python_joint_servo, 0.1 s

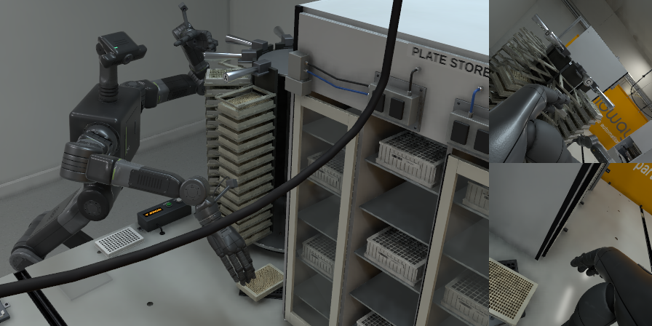R joints -21 116 14 79 -88 49 -127, 531 -596 136, 10 10 -99, 73 -69 0, 96, tips 15 -12 123, 21 106 124, 4 106 125, -13 107 122, -28 104 102. L joints 87 48 -16 128 -89 58 -65, 317 79 502, -15 -99 2, -99 14 -9, 96, tips 15 12 123, 21 -106 124, 4 -106 125, -13 -107 122, -28 -104 102. Torso joints 220. Camera 672 -1754 1069, -9 87 -48, 99 10 0
right.servo_j([-0.361, 2.028, 0.252, 1.377, -1.532, 0.855, -2.217])
right.gripper.move(0.096)
right.move_thumb(0.015, -0.012, 0.123)
right.move_index(0.021, 0.106, 0.124)
right.move_middle(0.004, 0.106, 0.125)
right.move_ring(-0.013, 0.107, 0.122)
right.move_little(-0.028, 0.104, 0.102)
left.servo_j([1.527, 0.835, -0.288, 2.238, -1.548, 1.016, -1.141])
left.gripper.move(0.096)
left.move_thumb(0.015, 0.012, 0.123)
left.move_index(0.021, -0.106, 0.124)
left.move_middle(0.004, -0.106, 0.125)
left.move_ring(-0.013, -0.107, 0.122)
left.move_little(-0.028, -0.104, 0.102)
torso.move(0.220)

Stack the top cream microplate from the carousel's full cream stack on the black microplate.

finish()
